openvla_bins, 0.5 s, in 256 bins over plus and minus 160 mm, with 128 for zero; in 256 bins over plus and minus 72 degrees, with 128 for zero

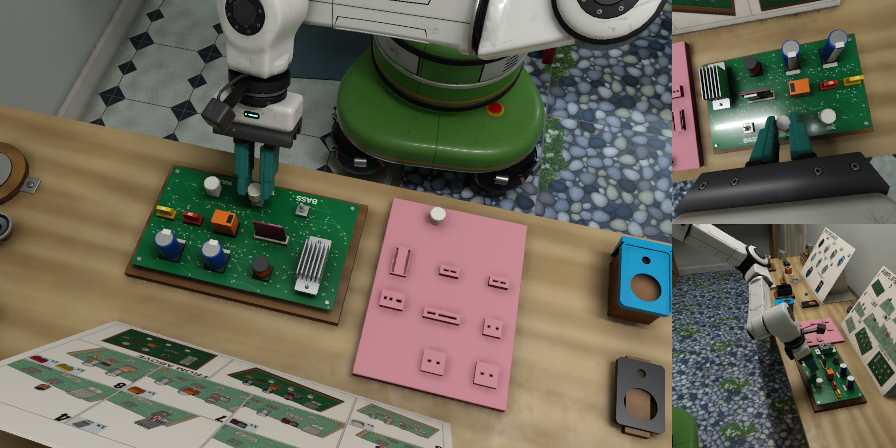R -101 -50 766, -10 80 58, -97 -21 11, 19. Camera 1499, -1 -46 -89

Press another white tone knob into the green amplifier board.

128 131 134 128 128 128 0
